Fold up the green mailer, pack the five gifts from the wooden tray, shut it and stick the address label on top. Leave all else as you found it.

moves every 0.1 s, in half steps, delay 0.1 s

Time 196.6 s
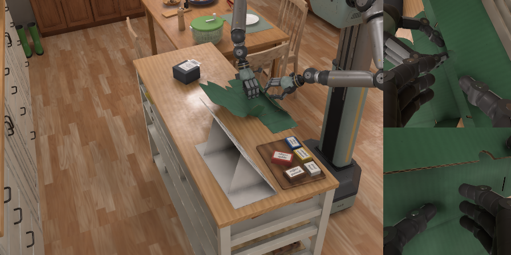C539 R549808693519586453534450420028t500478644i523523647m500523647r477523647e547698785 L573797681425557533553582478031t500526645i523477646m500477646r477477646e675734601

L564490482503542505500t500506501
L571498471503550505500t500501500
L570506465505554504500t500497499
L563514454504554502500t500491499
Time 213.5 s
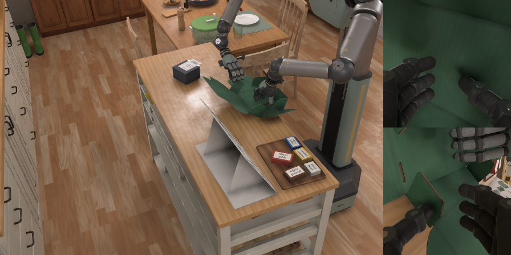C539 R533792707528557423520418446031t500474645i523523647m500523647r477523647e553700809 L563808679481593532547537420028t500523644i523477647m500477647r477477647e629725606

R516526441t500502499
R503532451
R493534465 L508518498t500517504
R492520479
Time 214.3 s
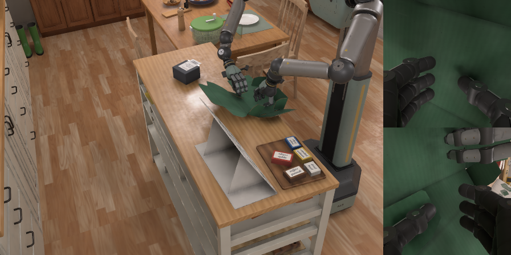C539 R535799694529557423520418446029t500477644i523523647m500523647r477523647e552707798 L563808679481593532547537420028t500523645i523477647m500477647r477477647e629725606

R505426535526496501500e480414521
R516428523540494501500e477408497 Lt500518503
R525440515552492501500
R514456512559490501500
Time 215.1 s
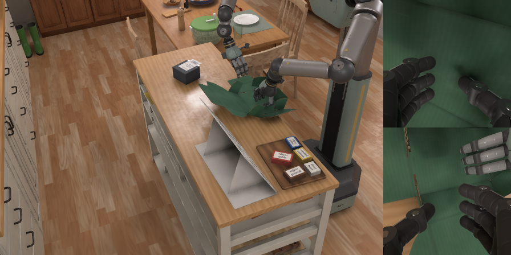C539 R535779705531591473528463411030t500476645i523523647m500523647r477523647e543676784 L563808679481593532547537420028t500523644i523477647m500477647r477477647e629724606

R466504509549492503500
R480502505530496503500
hold
hold
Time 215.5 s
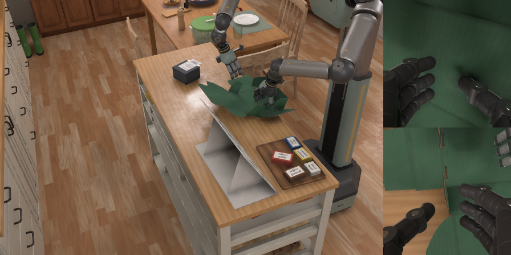C539 R528780708531595505533494406030t500476645i523523647m500523647r477523647e545673757 L563808679481593532547537420028t500522644i523477647m500477647r477477647e629724607

hold
hold
hold
R510522501
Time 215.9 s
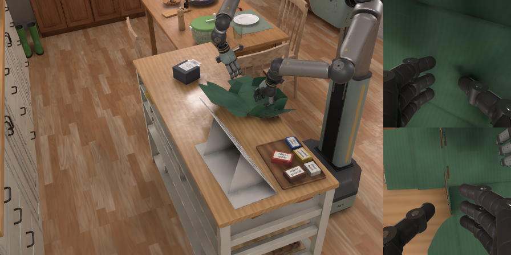C539 R528780708531595505533494406030t500476645i523523647m500523647r477523647e545673757 L563808679481593532547537420028t500523644i523477647m500477647r477477647e629724606

R518546503
R524564504e501536490
R525570503
R523560503
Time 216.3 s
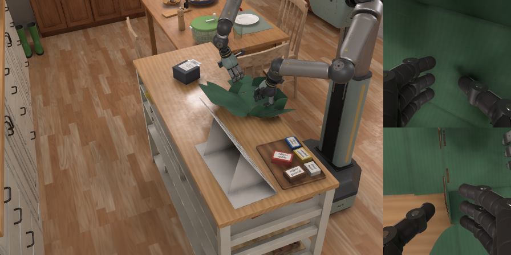C539 R531789709531595505533495406030t500476645i523523647m500523647r477523647e545678756 L563808679481593532547537420028t500523644i523477647m500477647r477477647e629724606

R518544503
R511524503
Lt500517504
hold
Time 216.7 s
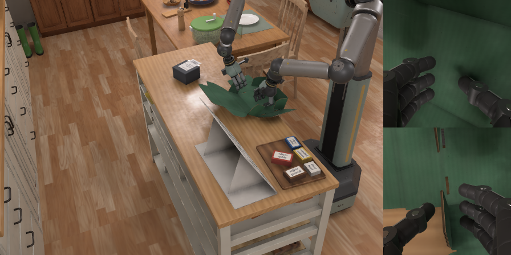C539 R535799709531595505533495406030t500476645i523523647m500523647r477523647e546685756 L563808679481593532547537420028t500523644i523477647m500477647r477477647e629724606

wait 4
R501498502
hold
hold
hold
Rt500503500i500496500m500496500r500496500
Rt500505500i500494500m500494500r500494500
hold
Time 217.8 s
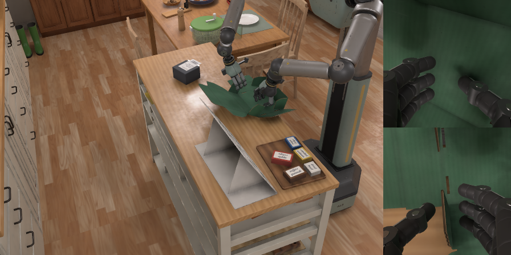C539 R535799709531595505533495406027t500477645i523521647m500521647r477521647e546684756 L563808679481593532547537420028t500523644i523477647m500477647r477477647e629724606

Rt500505500i500494500m500494500r500494500
Rt500505500i500494500m500494500r500494500
Rt500505500i500494500m500494500r500494500
Rt500505500i500494500m500494500r500494500
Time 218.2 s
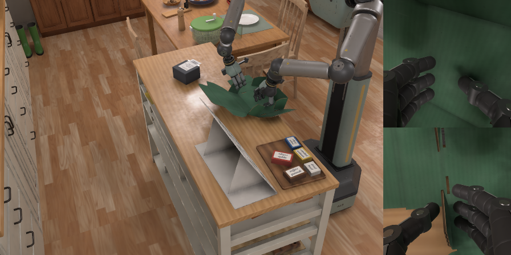C539 R535799709531595505533495406014t500482645i523514647m500514647r477514647e546684756 L563808679481593532547537420028t500523644i523477647m500477647r477477647e629724606

Rt500505500i500494500m500494500r500494500
Rt500505500i500494500m500494500r500494500
Rt500505500i500494499m500494499r500494499
Rt500505500
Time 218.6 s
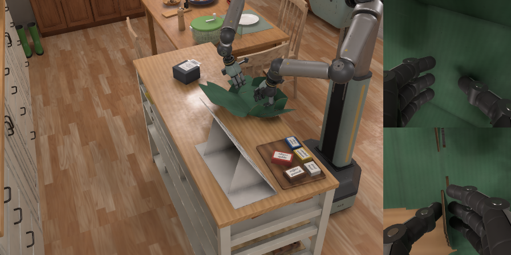C539 R535799709531595505533495406003t500487645i523508647m500508647r477508647e546684756 L563808679481593532547537420028t500523644i523477647m500477647r477477647e629724606

Rt500503499i500498499m500498499r500497499
R501500502t500509495i500496498m500495497r500494497
Rt500515492i500493497m500492496r500491496
Rt500515492i500493496m500491496r500490495
Rt500515493i500492497r500490496 Lt500518504
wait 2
R510502505498500508500
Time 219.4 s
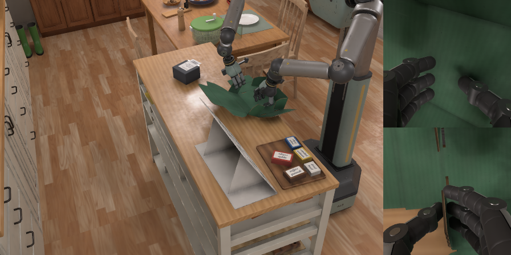C539 R535799709531595505533494406000t500490644i523504646m500505646r477507647e546684756 L563808679481593532547537420028t500523644i523477647m500477647r477477647e629724606

R525508510495500522500
R534514514489500535500
R537522515483500545500
R533528515481500549500e498528574
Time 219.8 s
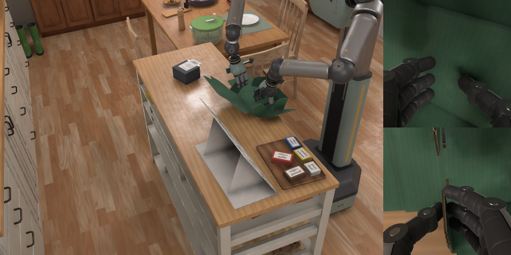C539 R539801710511599499534495406000t500490644i523505647m500505646r477506646e544682770 L563808679481593532547537420028t500523644i523477647m500477647r477477647e629724606

R527534514481500546500e503540555
R522538513486502542500
R514538508489502535500i500491495
R506532506491500524500e508540516
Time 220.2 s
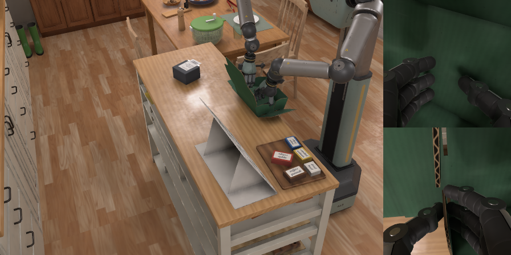C539 R544805712480597487536495407000t500490644i523505647m500505646r477506646e544688778 L563808679481593532546537420028t500523644i523477647m500477647r477477647e629725606

R500520504e507530512
R495512503499502503500e502512503
R495512503t500514493i500492496
hold
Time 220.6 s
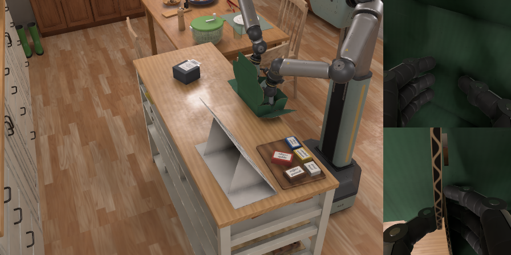C539 R545808713469594482536495407000t500491644i523505646m500506646r477506646e545692780 L563808679481593532546537420028t500523644i523477647m500477647r477477647e629725606

L508504498t500505502i500501500m500501500r500501500
L510482497t500498500i500503499m500503499r500503499
R495512503502500499500 L511448495507496503500t500489497i500506498m500506498r500506498e516478472
L513414499514486512500t500481493i500509497m500509497r500509497e540472454
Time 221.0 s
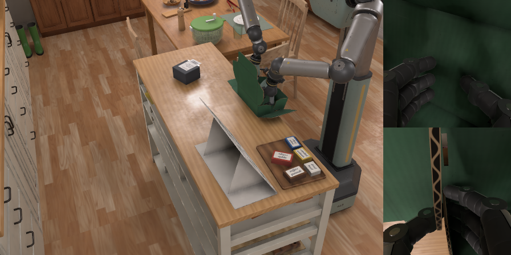C539 R545808713469594483536495407000t500491644i523505646m500506646r477506646e545692780 L564807679482593532547537419030t500526645i523478647m500478647r477478647e629724606

L525408503522478517500e573478446
L537418510531470523500t500506503i500497502m500497502r500497502
L546436514533466527500t500511504
L555450518530464531500
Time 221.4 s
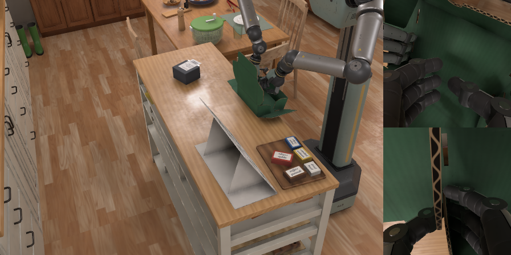C539 R545808713470594483537495407000t500491644i523505646m500506646r477506646e545692781 L570787680461582543553558438013t500514642i523483645m500483645r477483645e651720593

L557470521526464531500
L558490523521468527500i500499500
L557504521518470526500
L558512523516468526500
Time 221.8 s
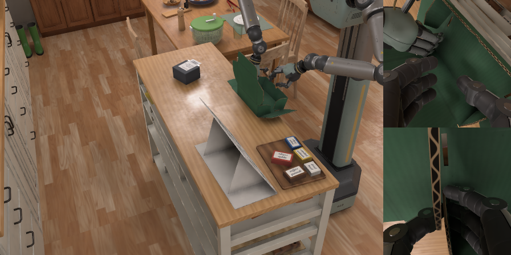C539 R545808713469594483536495407000t500491644i523505646m500506646r477506646e545692781 L581781684438565544552576461024t500521644i523480647m500480647r477480647e672721592

L562514521514466527500
L557522521513470525500
L534552517509478518500e538550554
L506578513503488510500
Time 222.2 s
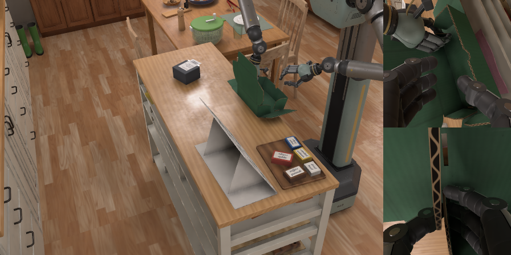C539 R545808713469594483536495407000t500491644i523505646m500506646r477506646e545692780 L593783688419548534544588482025t500522644i523479647m500480647r477480647e691731601

L489580509
L486564504
L479528496
L473494491
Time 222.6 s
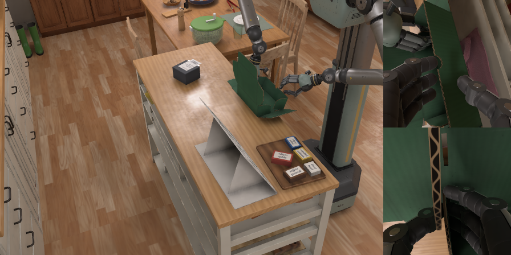C539 R545808712470594483537495407000t500491644i523505646m500506646r477506646e545692780 L592799690415544531541590485025t500522644i523479647m500480647r477480647e690739609

L471482492
L471482492
L474486492
L481490493
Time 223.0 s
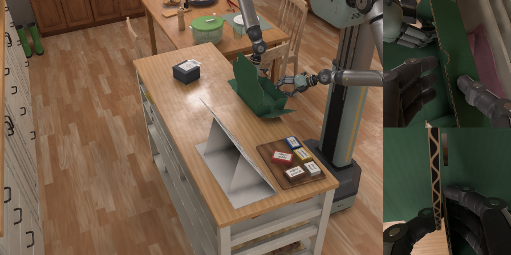C539 R545808712470594483536495407000t500491644i523505646m500506646r477506646e545692780 L586797688416544531541590485025t500522644i523479647m500480647r477480647e687738608

L498498501
L518506503t500499501
L542516496
L558518476500502500500
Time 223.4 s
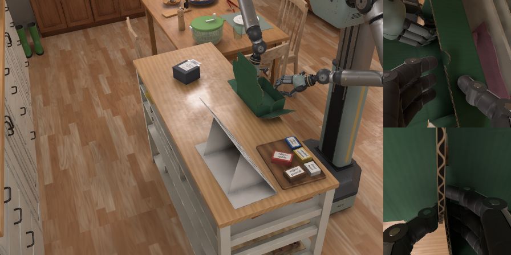C539 R545808712470594483536495407000t500491644i523505646m500506646r477506646e545692780 L586796687416544531542590485025t500522645i523479647m500480647r477480647e687738607

L560512437499512498500
L557506405499524498500
L550504390498528497500
L548504386498530497500
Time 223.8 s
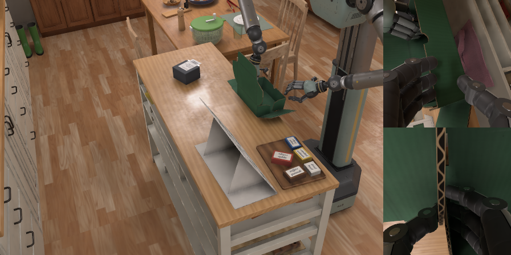C539 R545808712469594483536495407000t500491644i523505646m500506646r477506646e545692780 L598799675419545538541589481025t500522646i523479647m500480647r477480647e693724597

L549500388498530497500
L548498382497530495500
L541496379498532497500
L521494384498532497500
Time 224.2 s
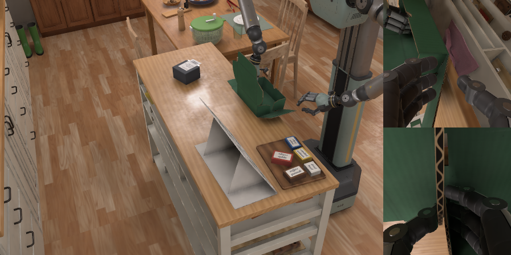C539 R545808712469594483536495407000t500490644i523505646m500506646r477506646e545692780 L611799646433549556537587469024t500522646i523479647m500480647r477480647e695697585

L460494412498530497500
L411496442499528498500
L406496466500522500500e443544499
L432498481500514500500e451530500
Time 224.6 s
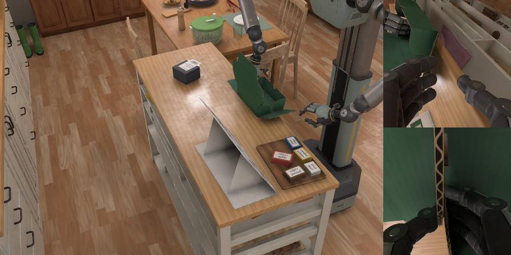C539 R545808712469594483536495407000t500490644i523505646m500505646r477506646e545692781 L604799629445550567532587462024t500522646i523479647m500480647r477480647e690698584

L465498493
hold
L499498503498500501500
hold
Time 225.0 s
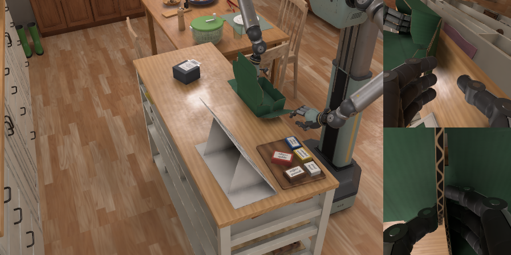C539 R545808712469594483536495407000t500490644i523505646m500505646r477506646e545692781 L595799627450550571529587460024t500522646i523479647m500480647r477480647e683702584

L499502505
L494510513
L490518522500502500500
L487524532
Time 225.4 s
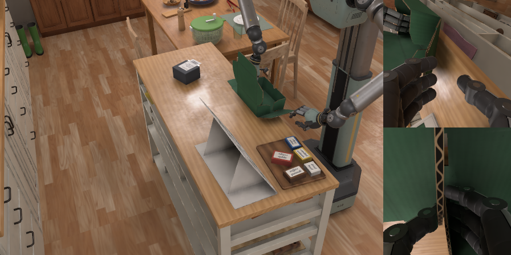C539 R545808712469594483536495407000t500490644i523505646m500505646r477506646e545692781 L594800628450550571529587460024t500522646i523479647m500480647r477480647e682704584

L483520534
L482496536499504498500
L480470536499508498500
L481458538498510501500
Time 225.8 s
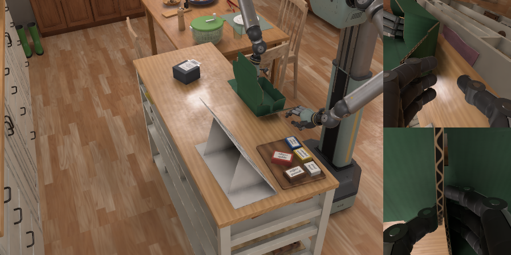C539 R545808712470594483536495407000t500490644i523505646m500505646r477506646e545692781 L591802634451550572528587459024t500522646i523480647m500480647r477480647e680707585

L477456540498512501500
L467460539496514498500
L455466537495516496500
L447472537493518497500
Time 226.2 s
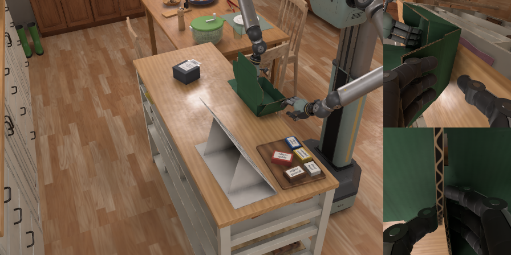C539 R545808712469594483536495407000t500490644i523505646m500505646r477506646e545692781 L585793643459552575524586455024t500522646i523480647m500480647r477480647e673707584

L448480538493518497500
L456484539492516495500
L466488532492514495500
L481492519t500500499
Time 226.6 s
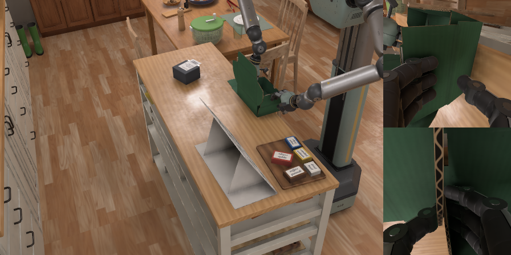C539 R545808712470594483536495407000t500490644i523505646m500505646r477506646e545692780 L575789651470556577520583448024t500522646i523480646m500480647r477480647e661710586

hold
hold
hold
L493504519487500501500t500502500i500498500m500498500r500498500
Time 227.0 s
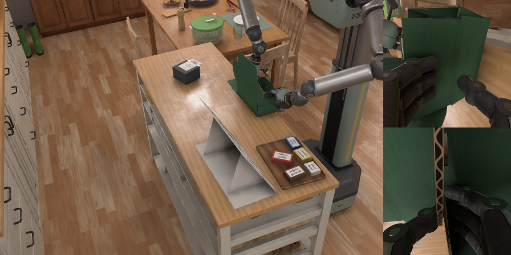C539 R545808712470594483536495407000t500490644i523505646m500505646r477506646e545692780 L573788652472557577520582446024t500522645i523480647m500480647r477480647e660710586

L484508531471500502500t500506500i500495500m500494500r500494500
L483512534464500499500t500507500i500493500m500491499r500491499
L489518528464498494500m500491499r500491499
L495520519463498490500i500495500m500493500r500494500
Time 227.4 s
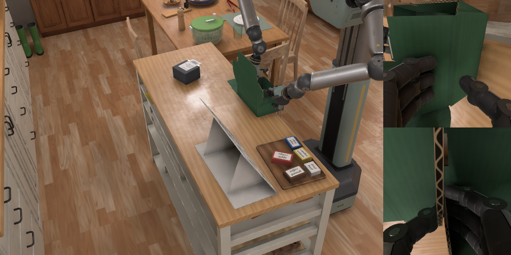C539 R545808712470594483536495407000t500490644i523505646m500505646r477506646e545692781 L571790656472569566520572433032t500526645i523477646m500476646r477476647e656710587

L498520508461498486500m500498500r500499500
L500518504461498486500i500499501m500502501r500502501e441496515
L499516505461496486500
L499514505464496487500i500504500r500502500
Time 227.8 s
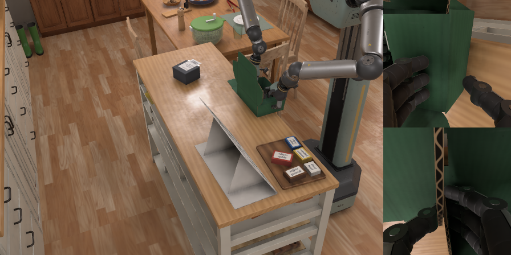C539 R545808712470594483536495407000t500490644i523505646m500505646r477506646e545692780 L570794658478587545526550417040t500529645i523469647m500471646r477471646e646710589

L498514508467498488500i500506500
L498514508470498490500i500506500
L498512508477498493500i500506500m500501500
L499508505486498497500i500505500
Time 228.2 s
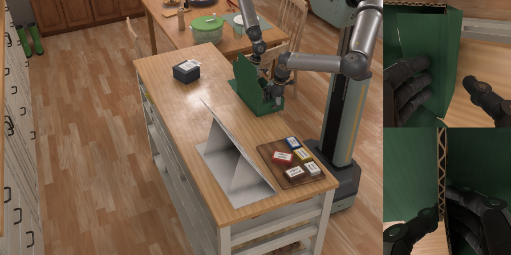C539 R545808712470594483536495407000t500490644i523505646m500505646r477506646e545692780 L570796659485596523531527409039t500529645i523471647m500473647r477473646e633711595

hold
hold
hold
L503512498491500496500
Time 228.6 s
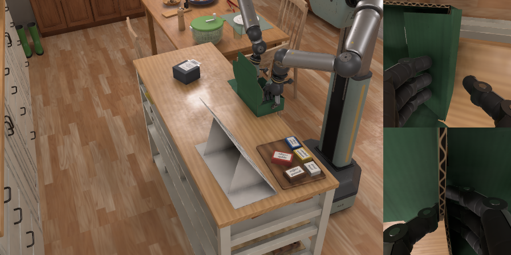C539 R545808712470594483536495407000t500490644i523505646m500505646r477506646e545692780 L569797660486597518531522408038t500529645i523473647m500473647r477473646e630711597

L502520496484500493500
L503522498481498493500i500504499e460500527
L505522497481498493500e459496525
L505516497488500496500e474496516
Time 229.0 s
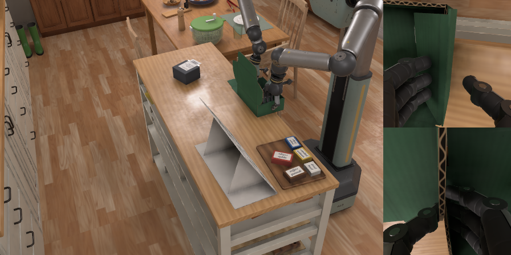C539 R545808712470594483536495407000t500490644i523505646m500506646r477506646e545692780 L569799660489599510533513406038t500529645i523473646m500473647r477473646e625711600

L504510495
hold
L504506495497498499500i500502500
hold
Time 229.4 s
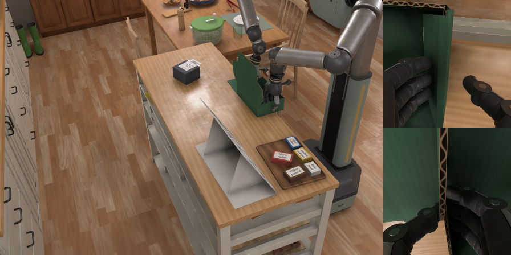C539 R545808712470594483536494407000t500490644i523505646m500506646r477506646e545692780 L569800660491599506533508406038t500529645i523474646m500473647r477473646e622710602

Li500502501
L503506498t500499500i500500501r500501500
L502514503492500495500t500495500r500505500
L501522506487500494500i500500499e463500532
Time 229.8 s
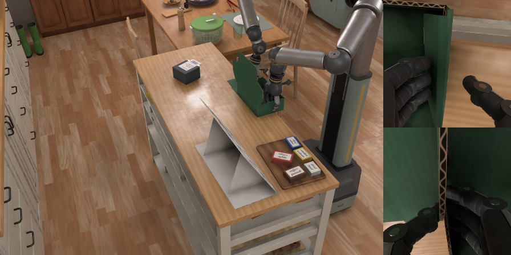C539 R545808712470594483536494407000t500490644i523505646m500506646r477506646e545692780 L570801660490599505533508406038t500529645i523472647m500473647r477473646e621711602

L500526507489500497500i500500499r500499500e467496527
L498522508495500499500i500502500m500502500r500501500e478498518
L500514504t500490497i500507499m500506499r500506499e488500512
Lt500480492i500513497m500512497r500513497
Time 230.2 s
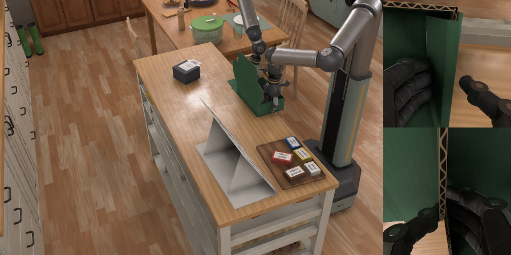C539 R545808712470594482536494407000t500490644i523505646m500506646r477506646e545692780 L569805661493600498533501406034t500524645i523472646m500473647r477474647e615710607

Lt500474487i500517495m500516495r500516495
Lt500481491i500514496m500513496r500513496
Lt500486494i500512497m500511497r500512497
Lt500492498i500509499m500508499r500508499
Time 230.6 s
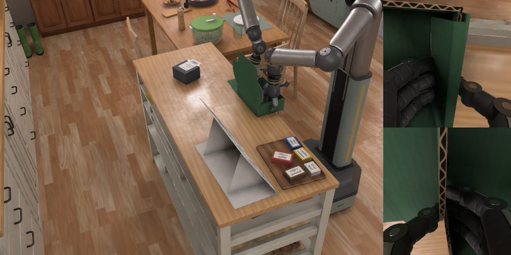C539 R545808712470594483536494407000t500490644i523505646m500506646r477506646e545692780 L569806661493600498533501406018t500514641i523478645m500478645r477479646e615710608

Lt500495499i500507499m500506499r500507499
Lt500492497i500508498m500507498r500508498
Lt500482492i500513496m500512496r500513496
L501502497t500479489i500515495m500514496r500515495
L501508497t500478489i500516495m500515496r500516495
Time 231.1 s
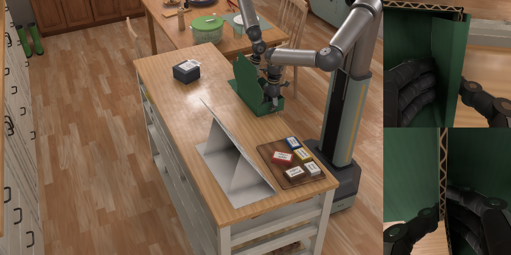C539 R545808712470594483536494407000t500490644i523505646m500506646r477506646e545692780 L569806662493600498533501406018t500515642i523478646m500479646r477480646e615710608

L500514500t500478489i500516495
L500520500
L500524500i500513496
L500524500
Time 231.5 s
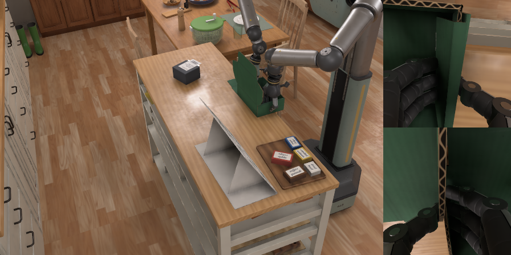C539 R545808712469594483536495407000t500490644i523505646m500506646r477506647e545692780 L569806661493600498533501406013t500513641i523483645m500483645r477484645e615710608

hold
hold
hold
hold
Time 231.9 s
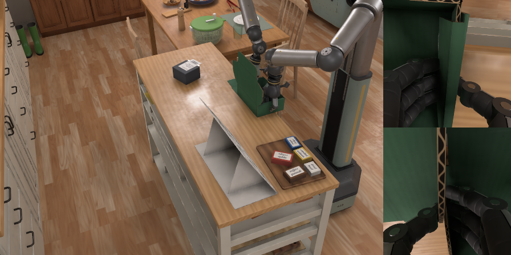C539 R545808712469594483536495407000t500490644i523505646m500505646r477506647e545692780 L569807661493600498533501406011t500513641i523484644m500484644r477485644e615711608

hold
hold
hold
L499522503
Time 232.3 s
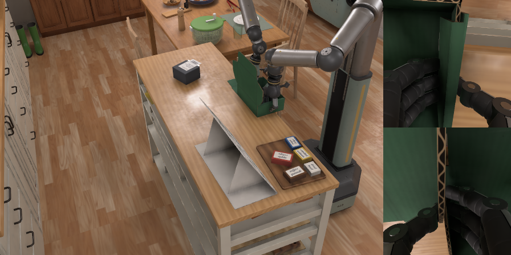C539 R545808712469594483536495407000t500490644i523505646m500506646r477506647e545692780 L569807661493600498533501406010t500512641i523484644m500485644r477485644e615711608

hold
hold
hold
hold
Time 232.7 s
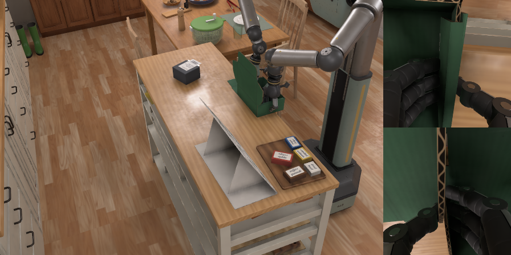C539 R545808712469594483536495407000t500490644i523505646m500506646r477506647e545692780 L569807661493600498533501406009t500512641i523485644m500485644r477486644e615711608

hold
hold
hold
hold
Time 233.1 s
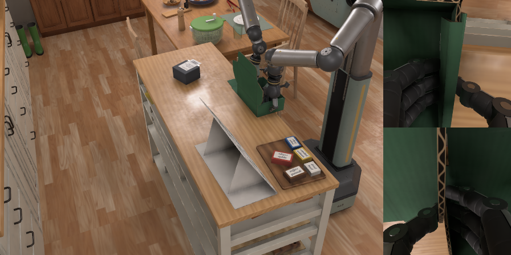C539 R545808712469594483536495407000t500490644i523505646m500506646r477506647e545692780 L569807661493600498533501406009t500512640i523485644m500485644r477486644e615711608

L499522503
hold
hold
L499516503502498499500
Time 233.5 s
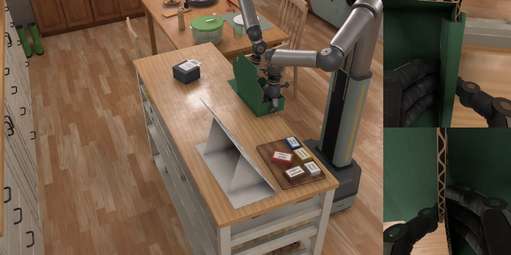C539 R545808712469594483536495407000t500490644i523505646m500506646r477506647e545692780 L569807661493600498533501406008t500512640i523485644m500486644r477486644e615711608

L499508503505500501500
L499502503508500502500
L498496504508500502500t500482491i500509497m500509497r500510497
L499494505508500502500t500483492i500510497
